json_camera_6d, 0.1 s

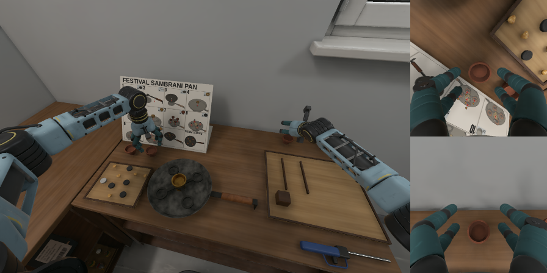R 398 -36 740, 16 -8 98, 98 16 -14, 68, tips 19 -42 131, 19 42 131, -19 42 131, -19 -42 131. L -237 30 687, 0 71 71, -87 35 -35, 57, tips 19 37 131, 19 -36 131, -19 -37 131, -19 36 131. Base. Head 12 45. Camera 584, 0 -71 -71
{"right": {"position": [0.398, -0.036, 0.740], "rotation": [0.144, -0.984, -0.105, 0.977, 0.158, -0.144], "gripper": 0.068, "thumb": [0.019, -0.042, 0.131], "index": [0.019, 0.042, 0.131], "middle": [-0.019, 0.042, 0.131], "ring": [-0.019, -0.042, 0.131]}, "left": {"position": [-0.237, 0.030, 0.687], "rotation": [0.492, 0.618, -0.614, -0.871, 0.349, -0.347], "gripper": 0.057, "thumb": [0.019, 0.037, 0.131], "index": [0.019, -0.036, 0.131], "middle": [-0.019, -0.037, 0.131], "ring": [-0.019, 0.036, 0.131]}, "base": [0.000, 0.000, 0.000], "head": [0.210, 0.784]}

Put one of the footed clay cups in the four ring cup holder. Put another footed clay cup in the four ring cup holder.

{"right": {"position": [0.398, -0.027, 0.750], "rotation": [0.144, -0.984, -0.104, 0.977, 0.158, -0.144], "gripper": 0.068, "thumb": [0.018, -0.041, 0.131], "index": [0.019, 0.042, 0.131], "middle": [-0.019, 0.042, 0.131], "ring": [-0.019, -0.042, 0.131]}, "left": {"position": [-0.238, 0.040, 0.697], "rotation": [0.492, 0.618, -0.614, -0.871, 0.349, -0.346], "gripper": 0.057, "thumb": [0.019, 0.037, 0.131], "index": [0.019, -0.037, 0.131], "middle": [-0.019, -0.037, 0.131], "ring": [-0.019, 0.037, 0.131]}, "base": [0.000, 0.000, 0.000], "head": [0.210, 0.784]}
